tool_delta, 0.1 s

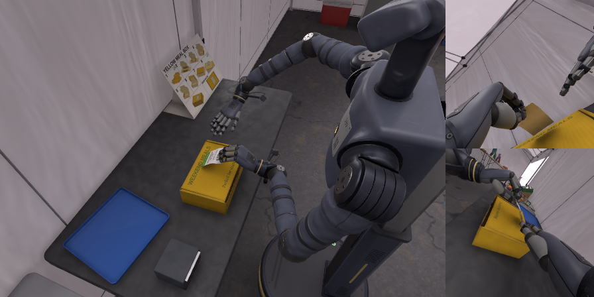R 9 897 939, -16 97 -21, -58 -26 -77, 30, tips 56 104 74, 27 144 97, 5 153 102, -17 145 97, -40 123 85. L -21 836 741, -87 38 31, 36 92 -13, 0, tips 16 -42 124, 21 -52 125, 4 -52 125, -12 -47 120, -28 -49 109. Base. Camera 1759, -2 73 68, 100 3 0

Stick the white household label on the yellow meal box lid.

R500500500t501500500i500500500m500500500l500500500 L500504504t503483493i499510496m500505498r500500500l500500500 B500500500
